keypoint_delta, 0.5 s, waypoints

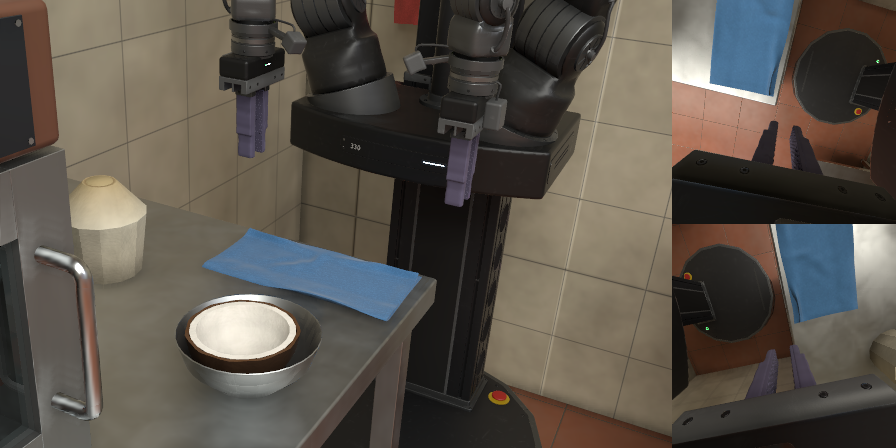R -105 405 1147, 0 100 0, -43 0 -90, 20. L 191 405 1004, 0 100 0, 43 0 90, 20. Camera 532, 2 42 91, 100 -6 0

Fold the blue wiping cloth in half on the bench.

done
